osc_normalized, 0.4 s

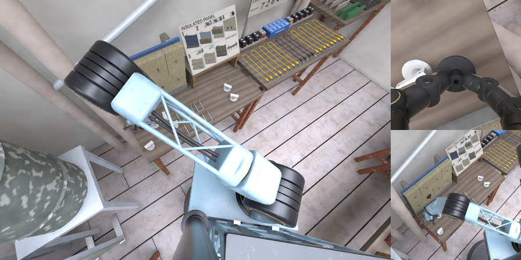R 416 618 81, 11 10 -99, -15 99 8, 12, tips 0 -18 175, 30 104 172, 0 17 177, -30 96 176. Base. Camera 0 212 1015, 41 6 -91, 14 -99 0

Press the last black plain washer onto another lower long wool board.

[0.243, -0.195, 0.142, 0.309, -0.287, -0.141, 0.99, 0.000, 0.000, 0.000, 0.000, -0.017, 0.009, 0.000, 0.000, 0.000, 0.000, -0.012, 0.004, 0.000, 0.000, 0.000]
